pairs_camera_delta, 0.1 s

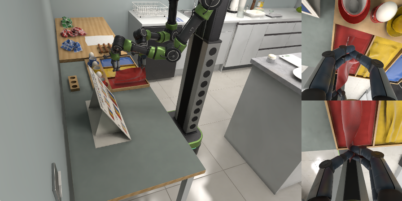R -65 -246 1581, -7 80 60, -37 -58 72, 0, tips 0 -5 141, 12 6 144, -12 6 144. L -253 -219 1520, -8 80 60, -52 -55 66, 0, tips 0 3 141, 12 -1 143, -12 -3 144. Base. Camera 1685, 8 -80 -60

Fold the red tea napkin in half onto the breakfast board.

R: position x=+6 y=+28 z=-3 rotation rx=-0.3 ry=+0.0 rz=+0.1 thumb thumb_x=+0 thumb_y=+15 thumb_z=-9 index index_x=+0 index_y=-13 index_z=-6 middle middle_x=+0 middle_y=-13 middle_z=-6 | L: position x=+6 y=+29 z=-4 rotation rx=-0.1 ry=+0.0 rz=+0.0 thumb thumb_x=+0 thumb_y=-15 thumb_z=-8 index index_x=+0 index_y=+10 index_z=-5 middle middle_x=+0 middle_y=+12 middle_z=-7 | base forward=+0 left=+0 turn_left=+0.0
